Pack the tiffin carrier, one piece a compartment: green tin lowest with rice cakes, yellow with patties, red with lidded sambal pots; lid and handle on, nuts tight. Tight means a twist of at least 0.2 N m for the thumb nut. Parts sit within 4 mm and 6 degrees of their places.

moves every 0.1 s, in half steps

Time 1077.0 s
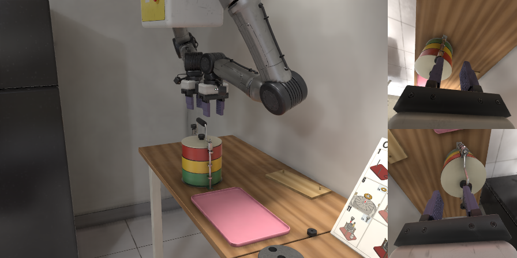C516 R518577560499600502409500458042e562543492 L501578598501600499582500557036e489522679

R565528411500496500500 L493518435504474502500e512562433
R563528411500496500500 L495514453502482502500
R565528411500496500500 L499508478502490502500
R565526411500496500500
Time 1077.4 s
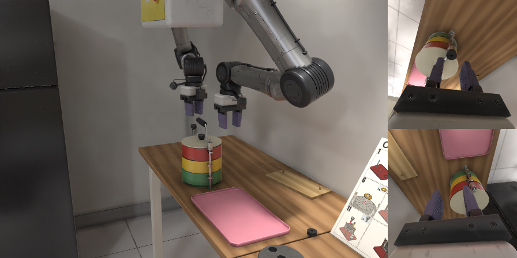C516 R531583541499600502410500456042e570531469 L500581587499600501573501568036e491532668

R563528409500496500500
R561530408500496500500
R563530407500494500500 L498500500
R565526409e508422426
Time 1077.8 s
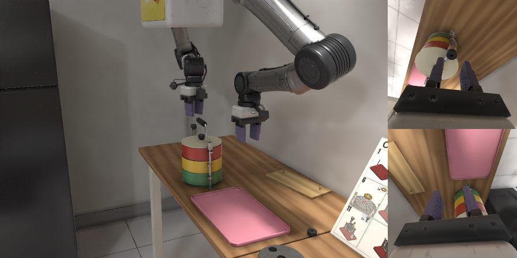C516 R543589522499600502412500453042e572516449 L500581587499600501573501569036e491532668

R565526411500496500500
R564526413500496500500
R563526411498496500500
R563524411498496500500
